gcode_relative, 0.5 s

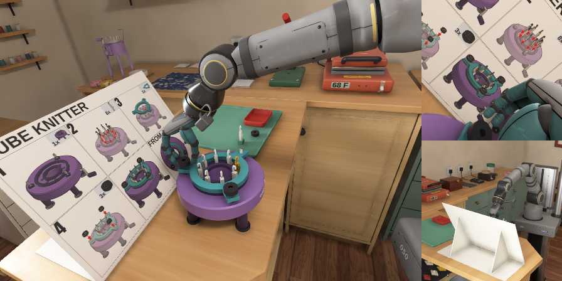R 615 -98 131, -2 1 -100, 98 -17 -2, 37, tips 13 15 104, 18 64 106, 4 64 105. Base. Camera 439 299 425, 23 -82 -52, -97 -20 -11

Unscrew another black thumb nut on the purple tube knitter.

G91 G1 X1.4 Y-2.0 Z0.9 A0.1 B-0.6 C-50.2 S37.0
